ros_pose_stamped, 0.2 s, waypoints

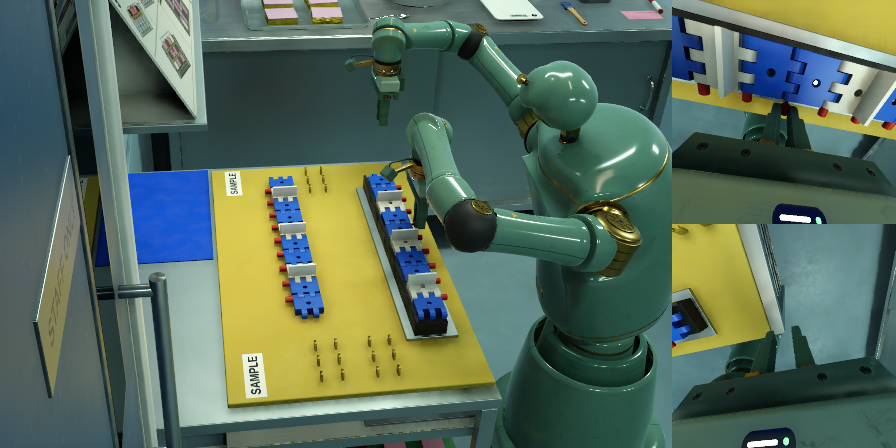R 517 -341 117, 1 1 -100, 10 -99 -1, 22. L 468 36 64, 0 0 -100, 10 -99 0, 10. Base. Camera 754 1572 1083, -6 -83 -56, -100 5 4
right_pose: {position: {x: 0.5173, y: -0.3407, z: 0.1167}, orientation: {x: -0.999, y: -0.051, z: -0.005, w: 0.003}}
right_gripper: {position: 0.0225}
left_pose: {position: {x: 0.4676, y: 0.0364, z: 0.0637}, orientation: {x: 0.999, y: 0.052, z: 0.002, w: 0.001}}
left_gripper: {position: 0.0104}
base: {forward: 0.0000, left: 0.0000, turn_left: 0.000}

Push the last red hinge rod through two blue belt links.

right_pose: {position: {x: 0.5175, y: -0.3401, z: 0.1165}, orientation: {x: -0.999, y: -0.051, z: -0.005, w: 0.003}}
left_pose: {position: {x: 0.4779, y: 0.0375, z: 0.0631}, orientation: {x: 0.999, y: 0.050, z: 0.005, w: -0.003}}
left_gripper: {position: 0.0005}
base: {forward: -0.0002, left: -0.0003, turn_left: 0.000}
